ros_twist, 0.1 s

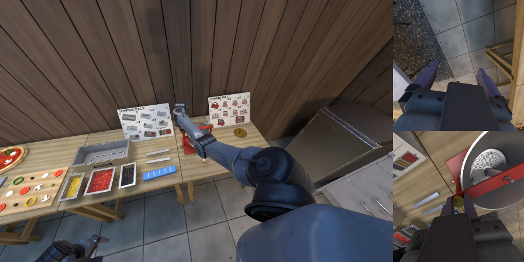R 468 -697 1017, 0 0 -100, -98 -21 0, 27. L 569 58 1015, 0 0 -100, 0 -100 0, 94. Base. Head -74 48. Camera 182 -76 1748, 19 -64 -74, -96 -28 0

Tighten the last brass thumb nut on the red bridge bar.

right_twist: {linear: {x: 0.000, y: 0.000, z: 0.000}, angular: {x: 0.00, y: 0.02, z: -1.93}}
right_gripper: {position: 0.022}
left_twist: {linear: {x: 0.000, y: 0.000, z: 0.000}, angular: {x: 0.00, y: 0.00, z: 0.00}}
left_gripper: {position: 0.094}
cmd_vel: {linear: {x: 0.000, y: 0.000}, angular: {z: 0.00}}
head: {pan: 0.00, tilt: 0.00}
